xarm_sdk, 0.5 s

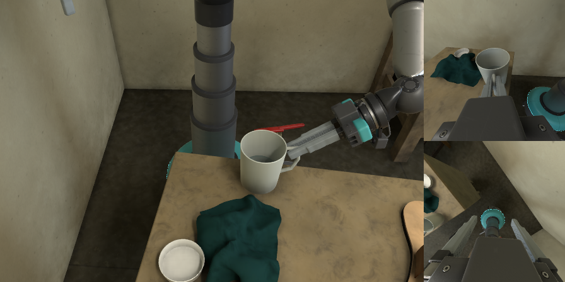R 400 13 1177, 0 0 -100, 0 -100 0, 80. L 187 422 945, 71 -49 -50, -57 -82 -1, 8. Camera 634 668 1473, -47 -51 -72, -73 68 0
right.set_servo_cartesian([400.3, 12.6, 1177.1, -180.0, 0.0, 0.0])
right.set_gripper_position(850)
left.set_servo_cartesian([187.1, 422.2, 944.5, -179.0, -60.1, -35.8])
left.set_gripper_position(83)

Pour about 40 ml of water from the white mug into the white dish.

right.set_servo_cartesian([400.4, 12.7, 1177.3, -180.0, 0.0, 0.0])
left.set_servo_cartesian([188.0, 421.7, 971.5, -179.0, -60.1, -35.8])
left.set_gripper_position(3)
